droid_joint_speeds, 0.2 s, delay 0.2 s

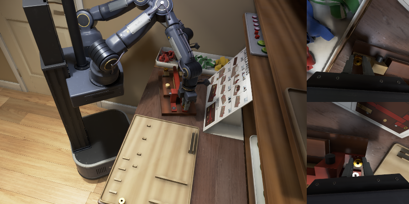R joints -16 66 -81 104 66 57 105, 394 -426 815, 0 0 -100, -14 -99 0, 23. L joints -24 78 23 57 -44 66 -132, 524 -138 815, 0 0 -100, -15 -99 0, 23. Torso joints 503. Base. Camera -89 -1067 1601, 31 65 -70, 92 -40 3

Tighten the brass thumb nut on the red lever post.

[0.08, -0.29, 0.29, -0.01, -0.36, -0.28, -2.01, 0.65, -0.15, -0.05, -0.36, 0.01, 0.39, -0.12, 2.01, 0.65, 0.001, 0.000, 0.000, 0.00]
